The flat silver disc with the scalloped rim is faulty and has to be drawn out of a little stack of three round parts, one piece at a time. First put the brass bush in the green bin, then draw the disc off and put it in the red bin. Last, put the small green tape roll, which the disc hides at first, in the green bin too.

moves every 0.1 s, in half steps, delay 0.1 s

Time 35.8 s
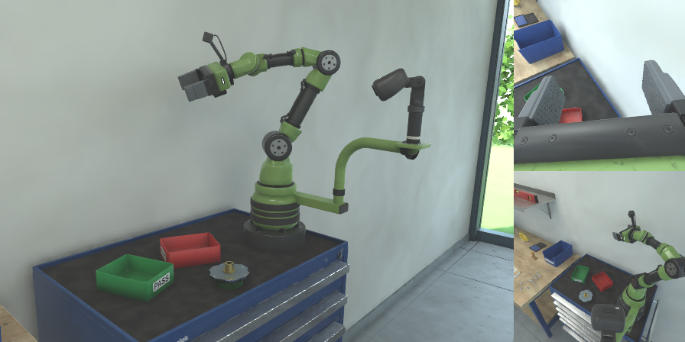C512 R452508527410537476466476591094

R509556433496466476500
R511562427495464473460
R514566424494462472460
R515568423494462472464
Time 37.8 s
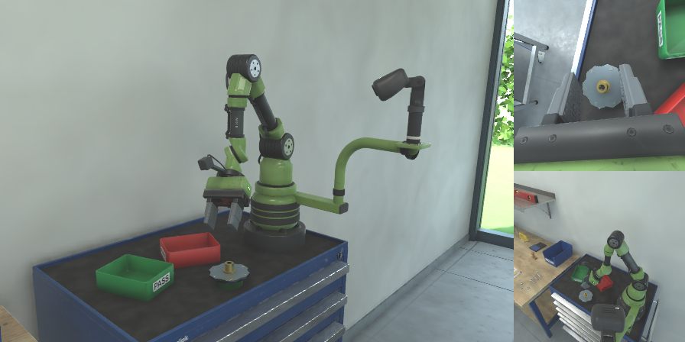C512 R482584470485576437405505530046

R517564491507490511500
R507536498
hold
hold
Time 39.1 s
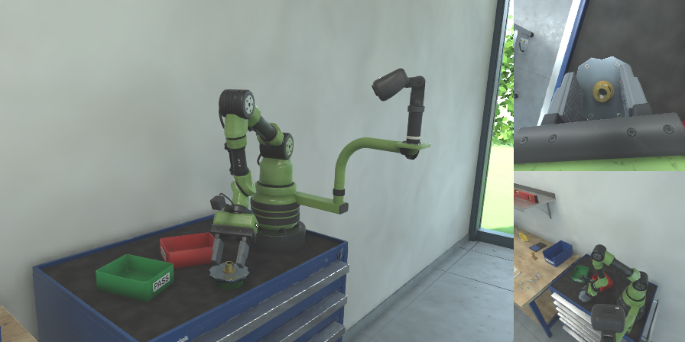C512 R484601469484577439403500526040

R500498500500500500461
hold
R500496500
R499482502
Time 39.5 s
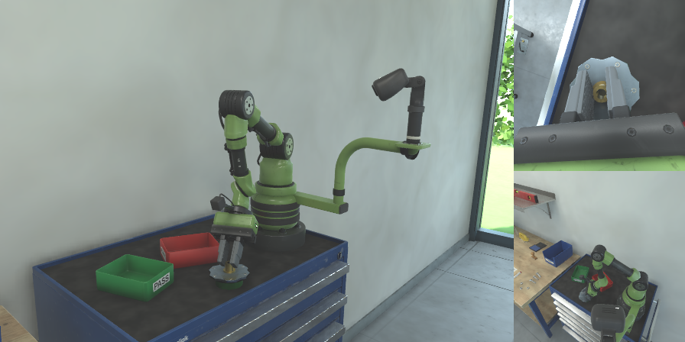C512 R484601469484577439403500526018

R497464500
R488452499500504500500
R482452496499506502500
R484468498
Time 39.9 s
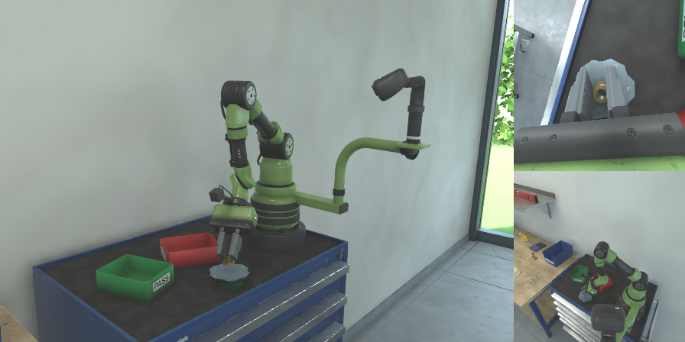C512 R483594469483577439404500527018

hold
hold
R500498500
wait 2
R477496497497504495500
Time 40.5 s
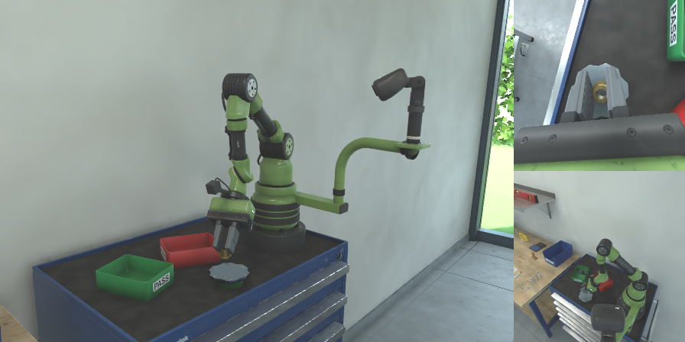C512 R482592469482577439404500528018

R451492494495510491500
R417490488493514489500
R397488488493514489500
R382490488497512495500
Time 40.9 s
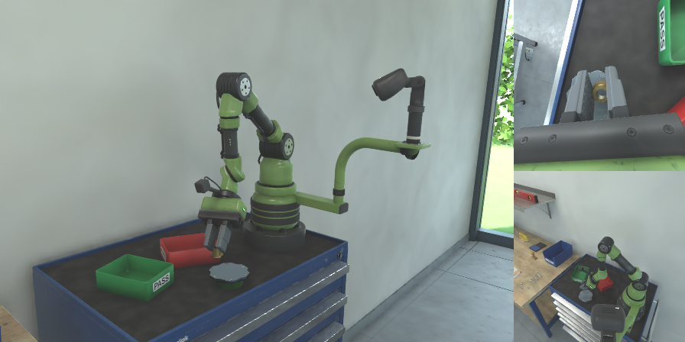C512 R473591467482576438406505533018

R376494489500510500500
R375504488505506507500
R381512490508504509500
R404524493508502509500
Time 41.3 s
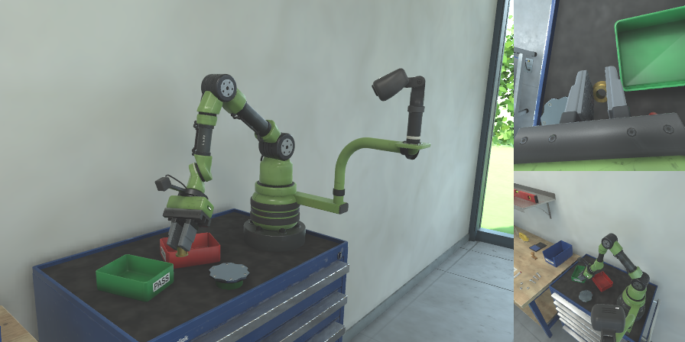C512 R452591465480576439407506537018

R432530495507502508500
R464526497505500507500
hold
hold
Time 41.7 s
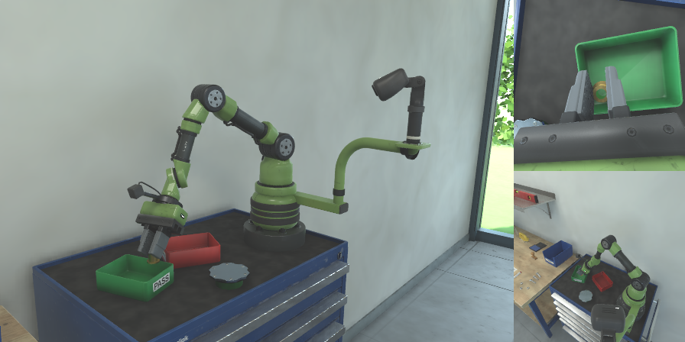C512 R441595465476578442408500538018

hold
hold
hold
R500516500
R500534500
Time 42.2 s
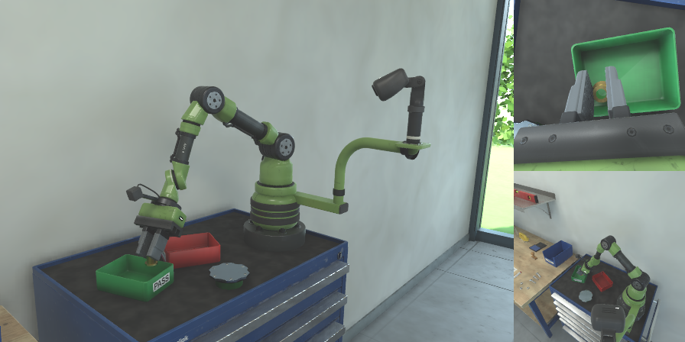C512 R441595465476578442407500538018

R500550500
R500554500
R500550500500502500500
R500540500
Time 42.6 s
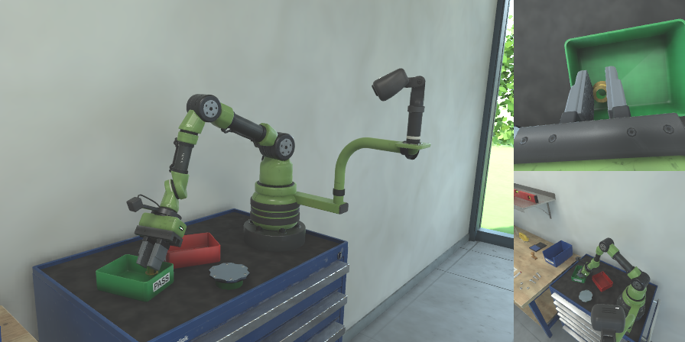C512 R441603465476578442407500538018

R502526501
hold
hold
hold
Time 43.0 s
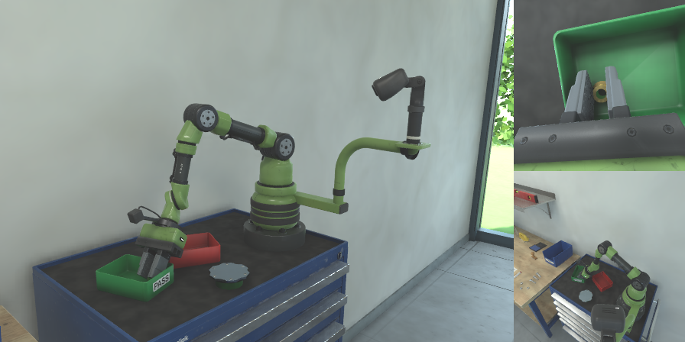C512 R441608465475578442408500539018

R500502500500500500514
R500502500500500500510
hold
hold
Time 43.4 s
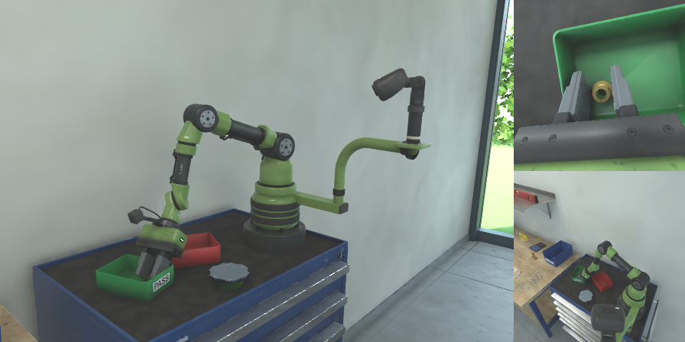C512 R441608465475578442408500539028

R500496500
R500478500
R500454500
R503430500500498500500
R513420500500494500500
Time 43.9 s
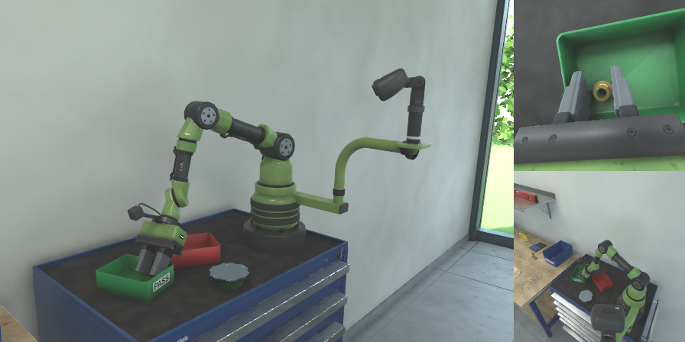C512 R441603465475578442408500539028

R546432503503484500500
R583452507504472498540
R611476511504462498540
R620490513504458498540
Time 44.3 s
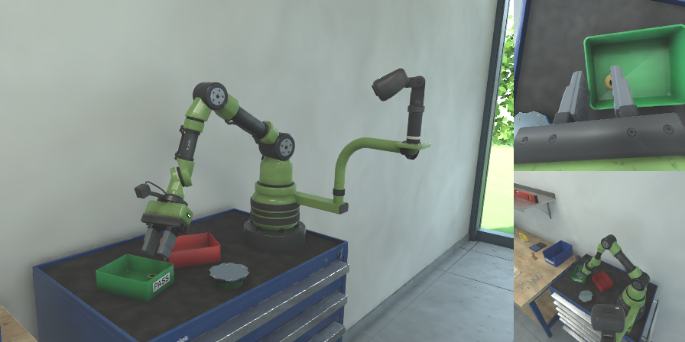C512 R450592465482579441404500529042

R623502512503456500540
R620508513504456498522
R617516513504456498500
R610524513504456498500
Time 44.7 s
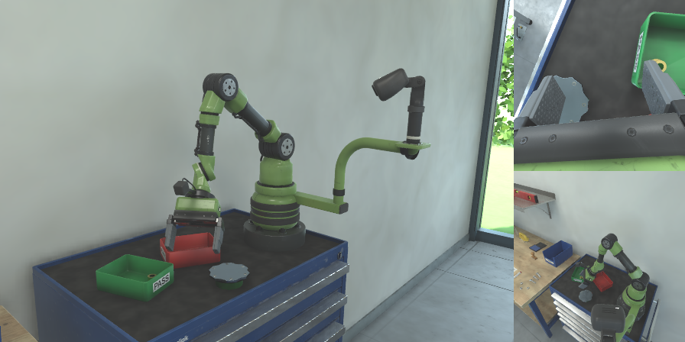C512 R470592467497580440400499505094

R590532512503464500500
R565534508501472498500
R536526506
R518514504
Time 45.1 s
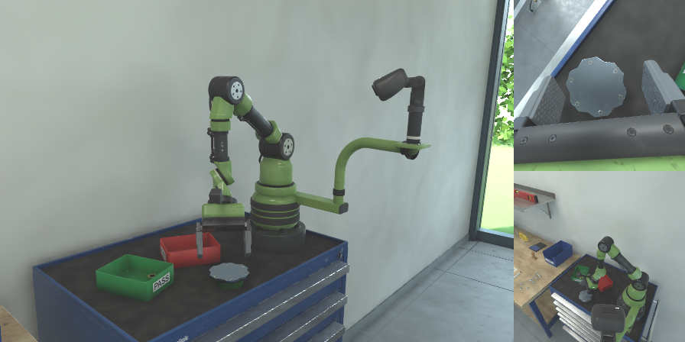C512 R484597469509581442401500485094

R506504502500498500500
hold
hold
hold
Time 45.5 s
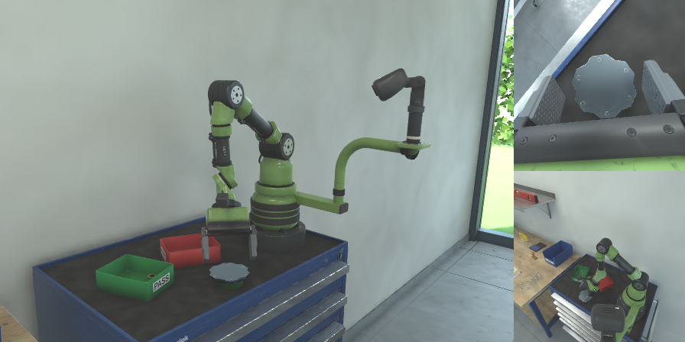C512 R486598469510581442401500483094

R500518497
R500536497
R500544497
R500538500
R499524502
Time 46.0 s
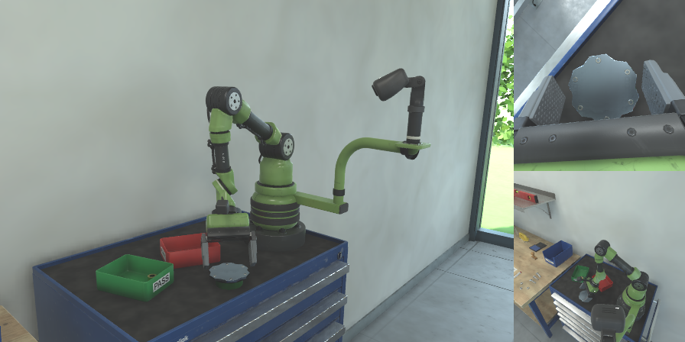C512 R486603469510581442401500483094

R499512502500500500460
R500502500500500500460
R500498500500500500460
R500498500500500500490
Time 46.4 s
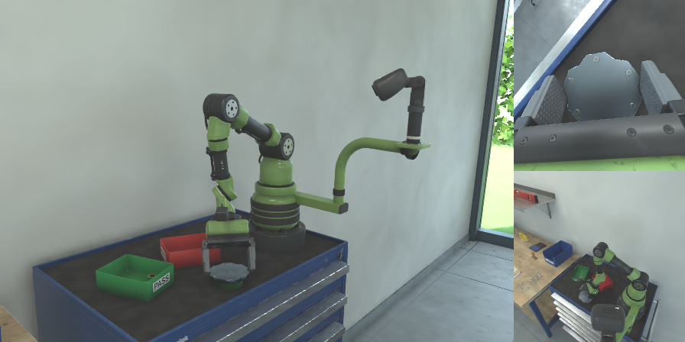C512 R486605469510581442401500483089

R500494500500500500490
R499476502500500500490
R498456503
R493442509501504498500
R489440514503506500500
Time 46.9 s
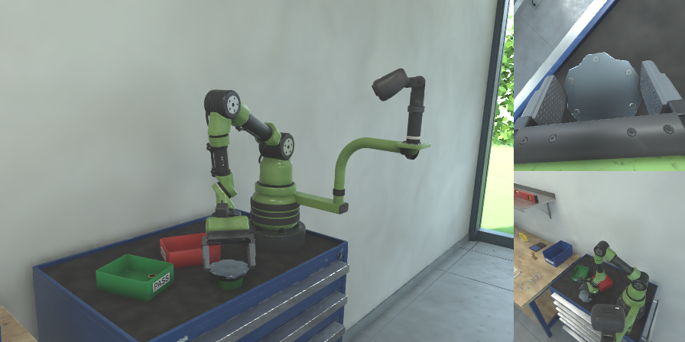C512 R485601469510581442401500483089

R491458511503506500500
R495478506
hold
hold
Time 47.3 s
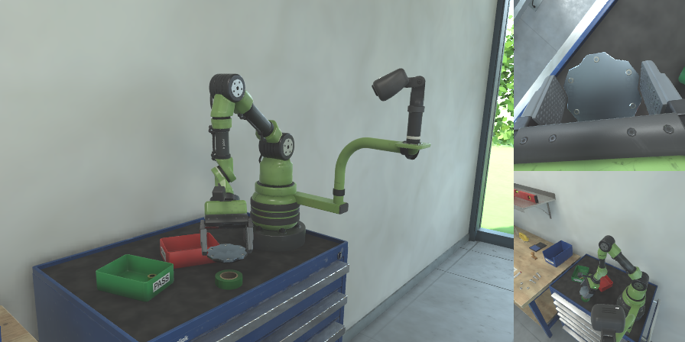C512 R484594471509582443401501486089

hold
R485496519498498496500
R469490539498496493500
R451486563496494489500
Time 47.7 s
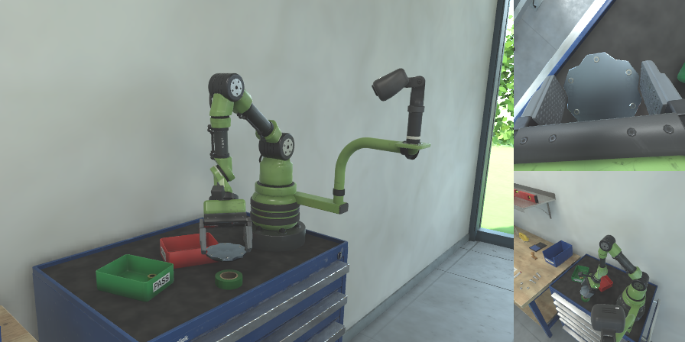C512 R482594474511581442401502485089

R438486579495492491500
R430490590495488493500
R424494593496484499500
R425502596499478504500
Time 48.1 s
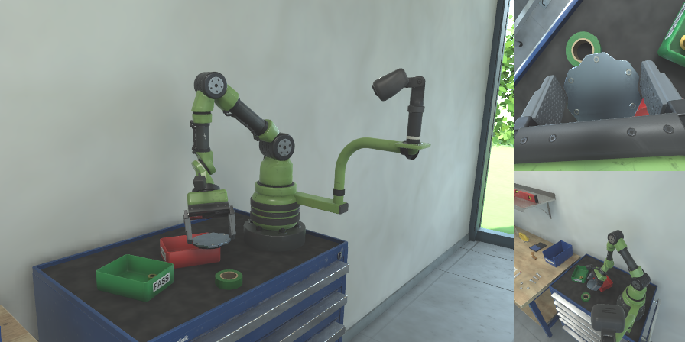C512 R471592488518578440403506478089

R427512593503472510500
R441526578504474511500
R457534558504478511500
R476528534
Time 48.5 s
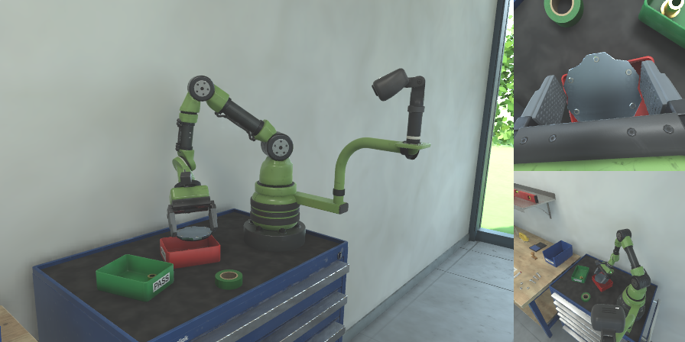C512 R460595501522580444407501465089

R489516514502492504500
hold
hold
hold
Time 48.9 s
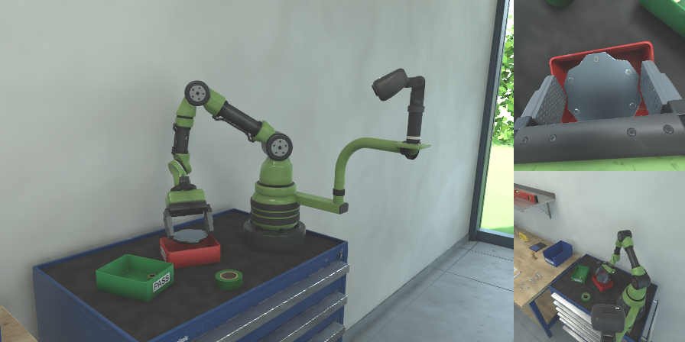C512 R459597503523581446408500461089

R500516500
R500532500
R500548500
R500552500
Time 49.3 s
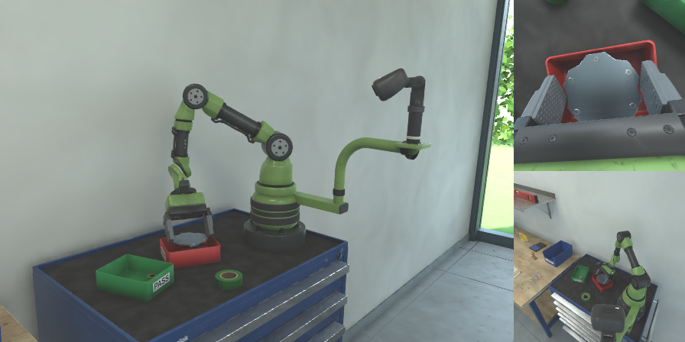C512 R459601503523581445408500461089

R499548502
R499540502
R499526502
R500512500
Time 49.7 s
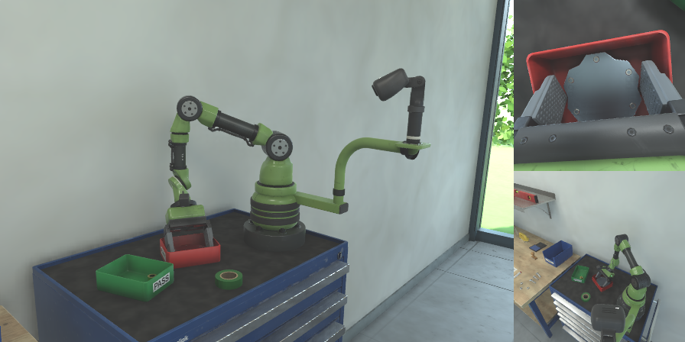C512 R459609503523581445408500461089

hold
hold
R500500500500500500514
hold
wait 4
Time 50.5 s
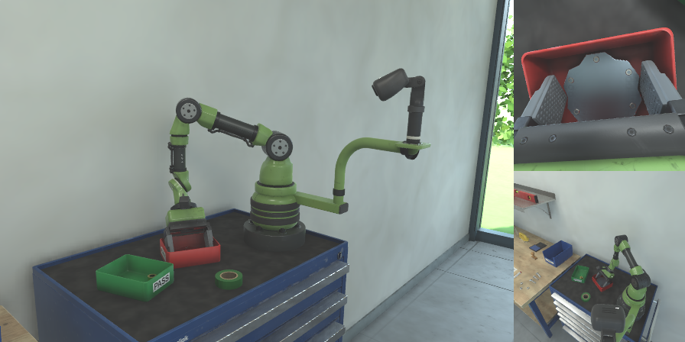C512 R459609503523581446408500461094

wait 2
R500496500
R500478500
R501454498
R504428495500502497500
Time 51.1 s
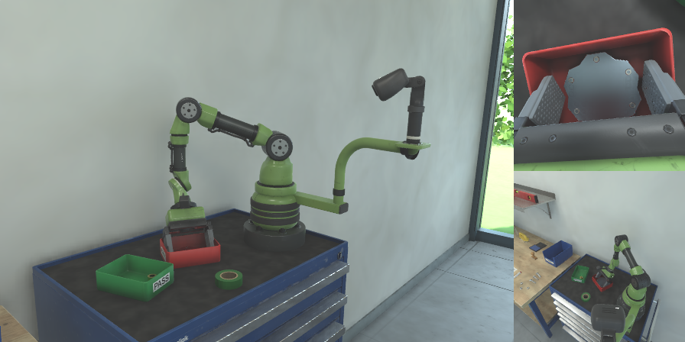C512 R459607503523581446408500461094

R510418487500506497500
R528430464496516492500
R549452437494526488490
R564472418496530486500
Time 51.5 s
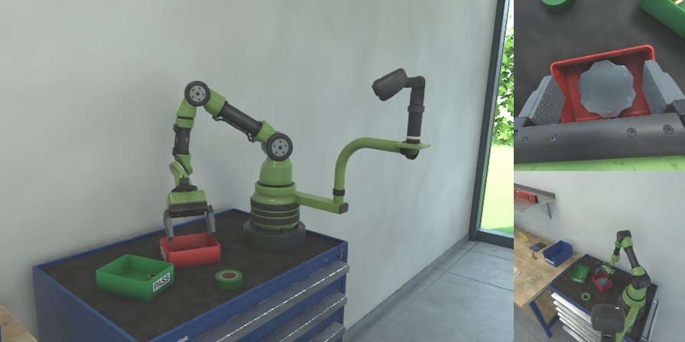C512 R461595500522580444406502466093

R570486410499528489500
R573496410501522496500
R573504410504516501500
R574514413505512507500
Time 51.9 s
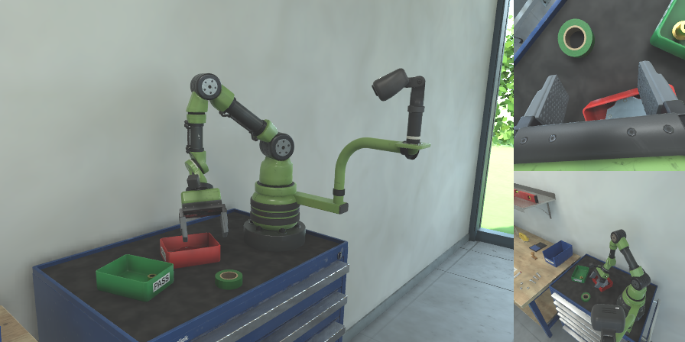C512 R473593485517578440402507481084

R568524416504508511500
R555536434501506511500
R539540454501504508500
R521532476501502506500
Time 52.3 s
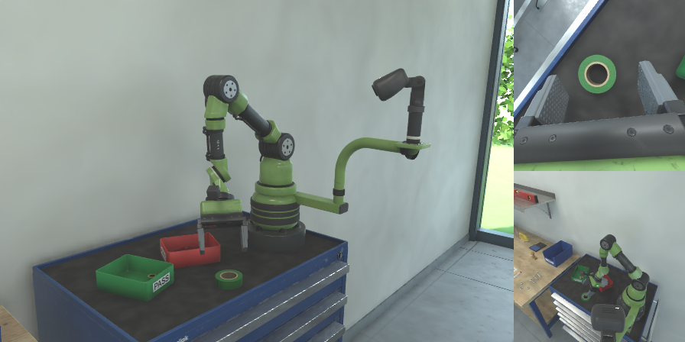C512 R484597471509581442401502486084

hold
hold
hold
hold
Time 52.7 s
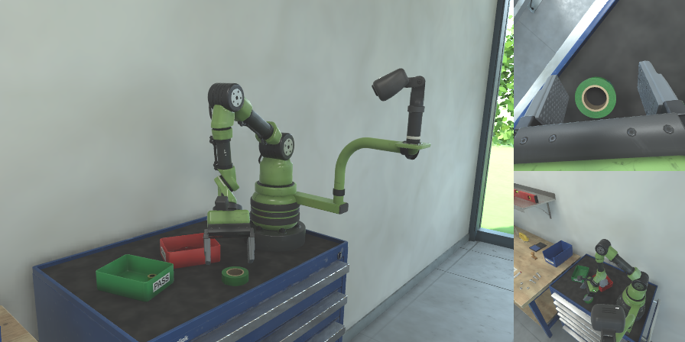C512 R485600469507581442401500487084

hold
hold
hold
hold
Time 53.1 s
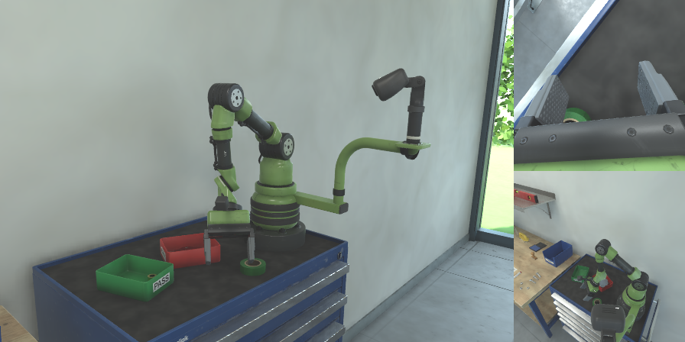C512 R485600469508581442401500487084

hold
R506498505500492500500
R514496514502482501500
R523494526502472501500
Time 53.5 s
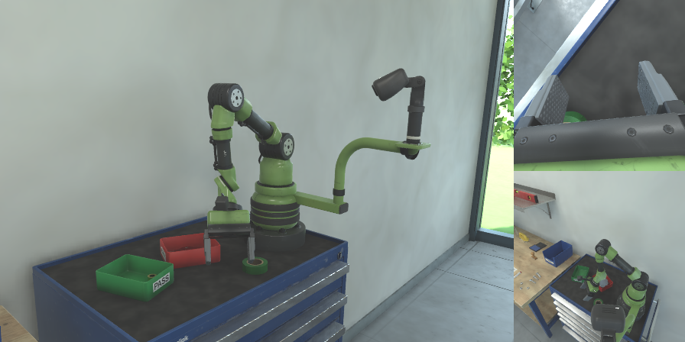C512 R486600470509581442401500485084

R527494534503464502500
R532494538502460501500
R532496540502456501500
R532498540502456501500
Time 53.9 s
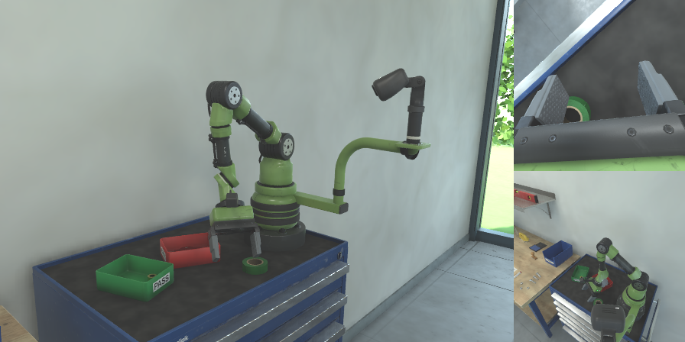C512 R491599475519582446406499465084

R532500540503456500500
R533502539501456498500
R533502539500456497500
R532504540500458497500
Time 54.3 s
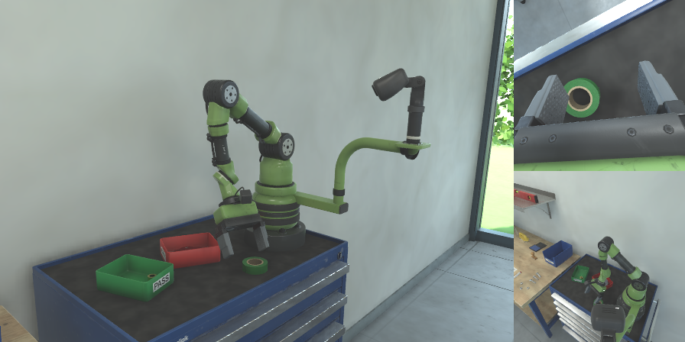C512 R496599482533582453419499442084

R530506539498460496500
R525506533498466496500
R521506525498472496500
R512504514498482499500
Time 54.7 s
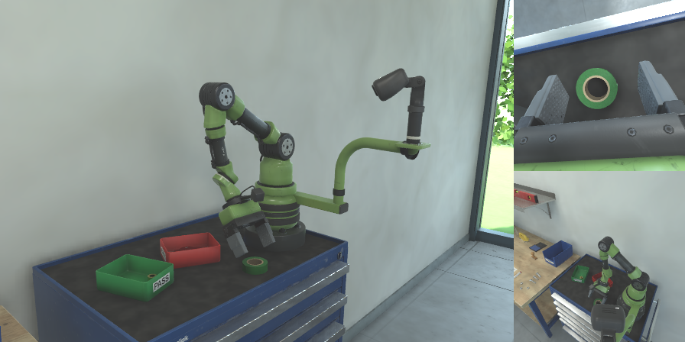C512 R501599488544581461434500425084

hold
hold
hold
R500520500
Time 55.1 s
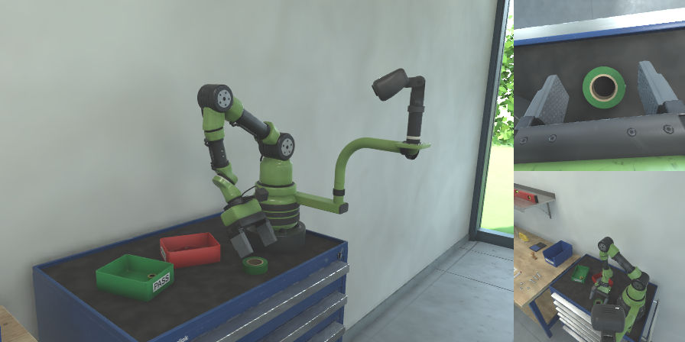C512 R502600489546581463438500421084

R500540500
R500550500
R502546501
R500530500
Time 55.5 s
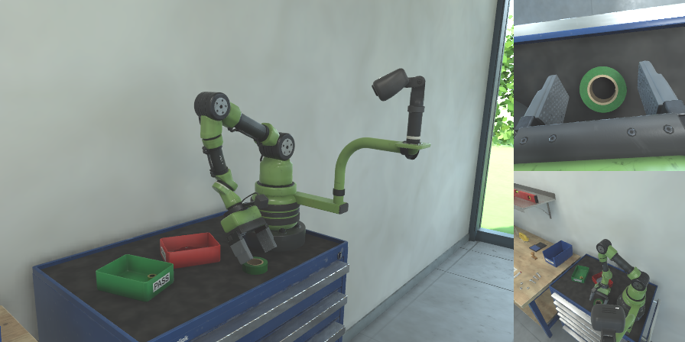C512 R502606489547581463439500421084

R500516500502500501460
R500504500502500501460
R500500500500500500460
R500498500500500500460
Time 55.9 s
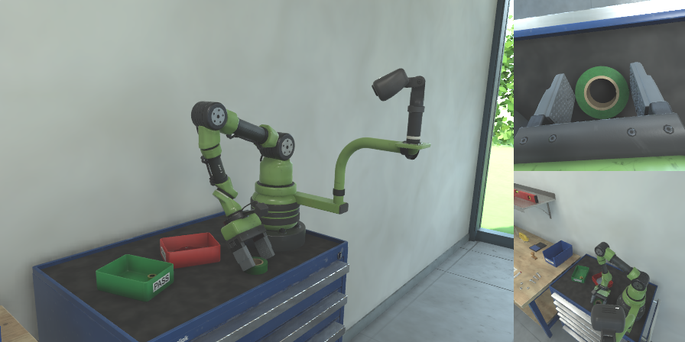C512 R502609489546581464438500421061

R499496502500500500490
R499482502500500500490
R498464499500502500490
R494442498
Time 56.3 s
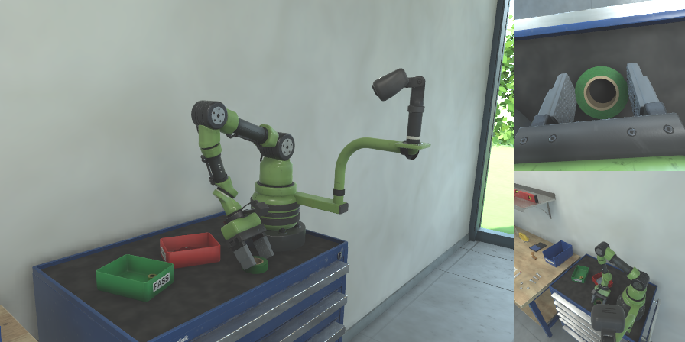C512 R502607490546581464438500421061

R489428494497504500500
R487432494
R488444496498502503500
R492466497499502502500
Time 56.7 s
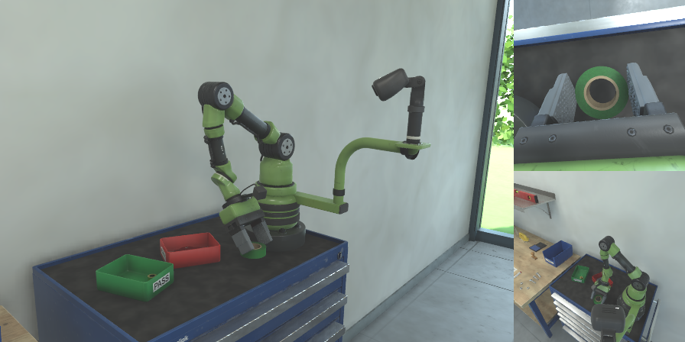C512 R500596489545581462437499422061

hold
hold
R500498500
hold
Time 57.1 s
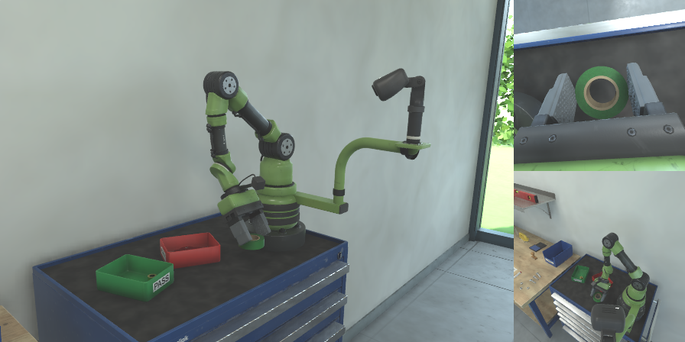C512 R500593489544581461436498423061

hold
R482498494502510501500
R463498486503520502500
R440496479505532507500
R427494473507540508500
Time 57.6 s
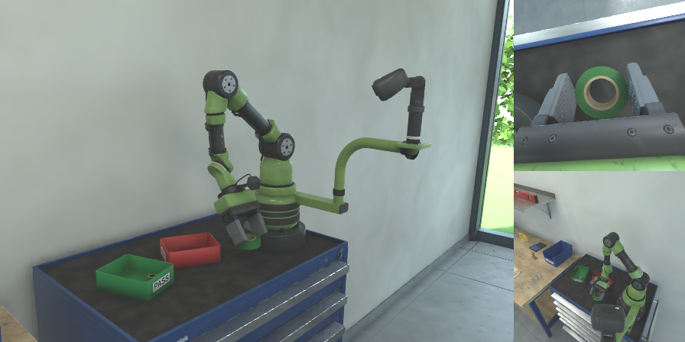C512 R495593487540582459429498429061

R417492470507544508500
R414494468505546507500
R411494468503548505500
R409494467503550505500
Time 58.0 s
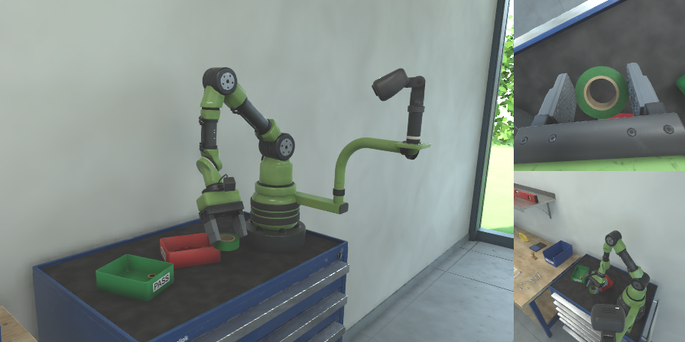C512 R481592482525585453413498450061

R408494468502550504500
R406494467500550503500
R408496468499548502500
R408498468499548502500
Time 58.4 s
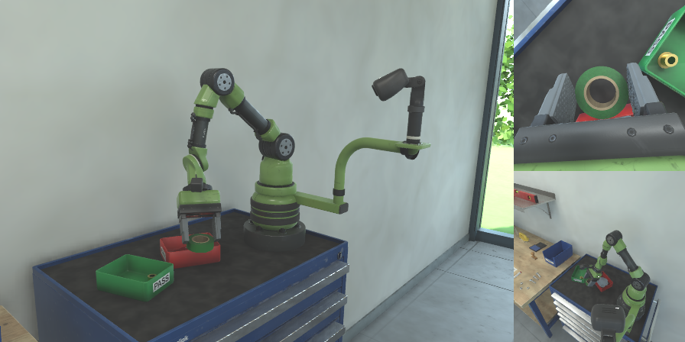C512 R465591476509585449403497477061

R408500468497548500500
R408500468497550500500
R409502467496550499500
R409504467494548498500
